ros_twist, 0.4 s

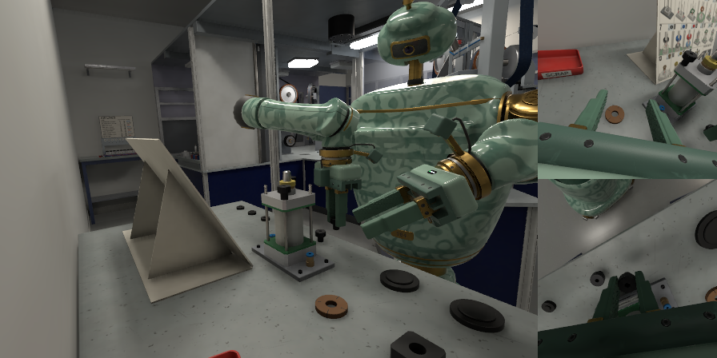R 399 -38 922, 1 0 -100, 39 92 1, 23. L 532 111 985, 60 -67 -44, -74 -67 0, 57. Base. Camera 893 317 1125, -64 -74 -18, -75 66 -5

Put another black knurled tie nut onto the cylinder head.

right_twist: {linear: {x: 0.013, y: -0.001, z: 0.206}, angular: {x: -0.01, y: 0.02, z: 0.64}}
right_gripper: {position: 0.000}
left_twist: {linear: {x: 0.000, y: 0.000, z: 0.000}, angular: {x: 0.00, y: 0.00, z: 0.00}}
left_gripper: {position: 0.057}
cmd_vel: {linear: {x: 0.000, y: 0.000}, angular: {z: 0.000}}
